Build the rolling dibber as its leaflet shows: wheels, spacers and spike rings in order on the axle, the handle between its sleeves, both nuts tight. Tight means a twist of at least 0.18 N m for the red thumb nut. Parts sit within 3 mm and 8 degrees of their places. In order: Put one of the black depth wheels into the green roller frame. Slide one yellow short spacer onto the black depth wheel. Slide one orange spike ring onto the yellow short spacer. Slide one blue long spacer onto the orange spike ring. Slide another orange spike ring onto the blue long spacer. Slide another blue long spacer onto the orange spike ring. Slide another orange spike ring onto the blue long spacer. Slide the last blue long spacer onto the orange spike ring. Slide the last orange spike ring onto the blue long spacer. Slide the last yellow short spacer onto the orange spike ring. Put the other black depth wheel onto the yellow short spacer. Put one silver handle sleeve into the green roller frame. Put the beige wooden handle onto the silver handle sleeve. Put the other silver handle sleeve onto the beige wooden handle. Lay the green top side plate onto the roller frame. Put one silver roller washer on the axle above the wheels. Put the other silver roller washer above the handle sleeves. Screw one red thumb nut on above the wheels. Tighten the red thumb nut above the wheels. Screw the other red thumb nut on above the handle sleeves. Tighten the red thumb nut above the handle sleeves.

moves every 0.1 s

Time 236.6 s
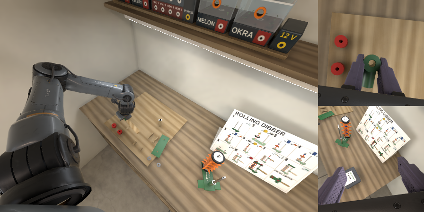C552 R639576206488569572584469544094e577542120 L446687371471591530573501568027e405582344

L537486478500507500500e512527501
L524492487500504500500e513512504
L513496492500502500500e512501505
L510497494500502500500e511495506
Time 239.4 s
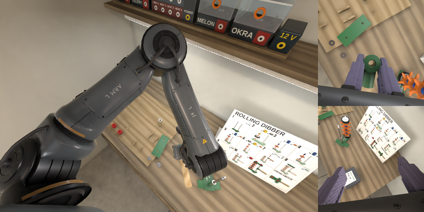C552 R639576206488569572584469544094e577542120 L529657307493591542599501515027e504545324

L534487462500508499500e523486462
L534487463499508499500e520484459
L535486463499508500500e517489462
L536486462500508500500e516495465
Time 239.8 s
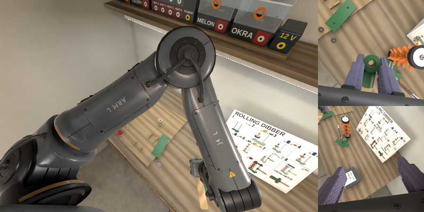C552 R639576206488569572584469544094e577542120 L545651291498591542600501503027e514539307

L536488462500509500500e515499465
L534492466500508500500e513501468
L528499478
L520503488
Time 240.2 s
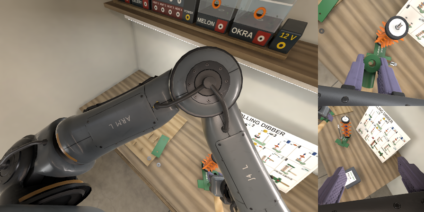C552 R639576206488569572584469544094e577542120 L558649279501591542600501494027e520540294

L510503495499501500500
L504501498
hold
hold
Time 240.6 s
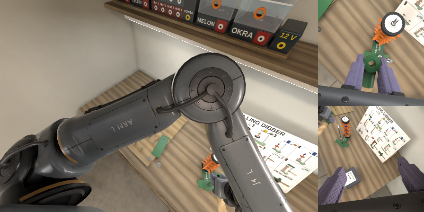C552 R639576206488568572584469544094e577542120 L560649278502591542600501494027e521541292

L509501501
L518502502500499500500
L520502502
L518502502500499499500
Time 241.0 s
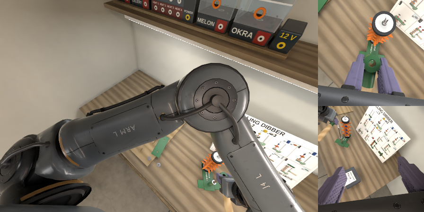C552 R639576206488568572584469544094e577542120 L567650279501591542600501495027e523544290

L514501501
L510501501
L506502500500500500500
L503502500
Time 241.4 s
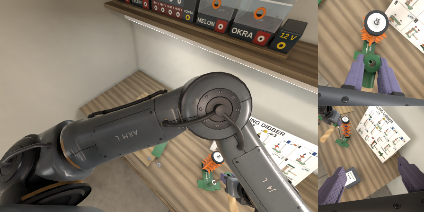C552 R639576206488568572584469544094e577542120 L571651279501591542600501495027e524546288

L501502500
L500503500
L500504499
L500505499
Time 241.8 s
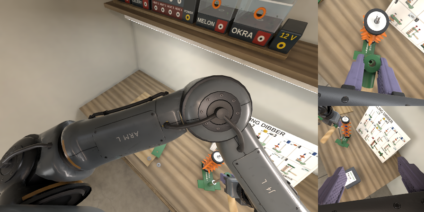C552 R639576206488568572584469544094e577542120 L571652279502591542600500495027e524547287

L500507500
L499509500
L499511500
L500513500
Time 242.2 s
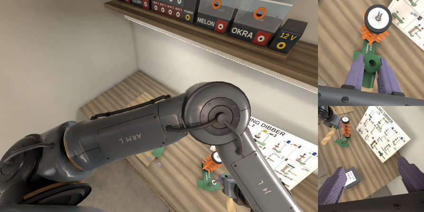C552 R639576206488568572584469544094e577542120 L571657279501591542600501495027e525550287

L501514500
L501517500
L500525500e505521500
L500533500e506530501
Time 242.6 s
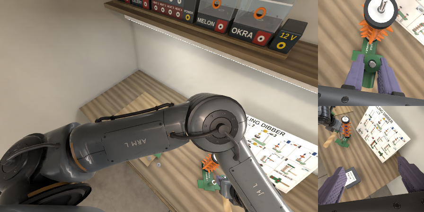C552 R639576206488569572584469544094e577542120 L571667279501591542600501495027e527556287

L500537500e505534502
L500536500e503534503
L500531500e502530501
L500524500e501524501
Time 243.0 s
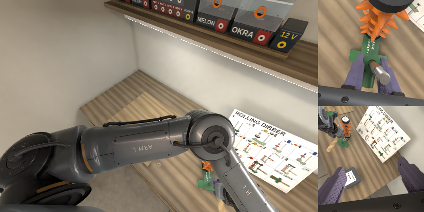C552 R639576206488568572584469544094e577542120 L571681279501591542600501496027e529571287

L501518500e501520501
L500514500500500500517e499515501
L500507500e500508500
Le499503502
